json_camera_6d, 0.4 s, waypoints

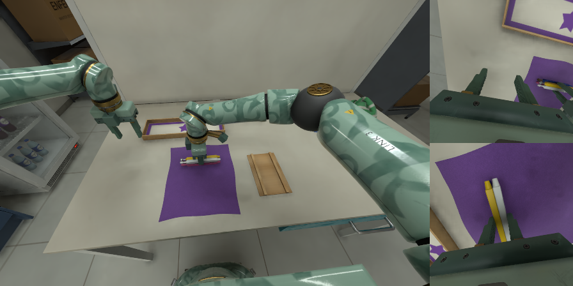R -56 62 577, 0 66 75, 10 75 -65, 26. L -306 -31 519, 0 66 75, 100 -7 7, 60. Base. Head -6 49. Camera 1309, 0 -66 -75
{"right": {"position": [-0.056, 0.062, 0.577], "rotation": [0.995, -0.079, 0.066, 0.103, 0.750, -0.654], "gripper": 0.026}, "left": {"position": [-0.306, -0.031, 0.519], "rotation": [-0.096, -0.750, 0.655, 0.995, -0.070, 0.066], "gripper": 0.060}, "base": [0.000, 0.000, 0.000], "head": [-0.097, 0.850]}

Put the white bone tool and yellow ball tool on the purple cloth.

{"right": {"position": [-0.055, 0.064, 0.579], "rotation": [0.995, -0.075, 0.067, 0.100, 0.748, -0.656], "gripper": 0.021}, "left": {"position": [-0.306, -0.030, 0.519], "rotation": [-0.100, -0.747, 0.658, 0.995, -0.076, 0.065], "gripper": 0.060}, "base": [0.000, 0.000, 0.000], "head": [-0.082, 0.849]}
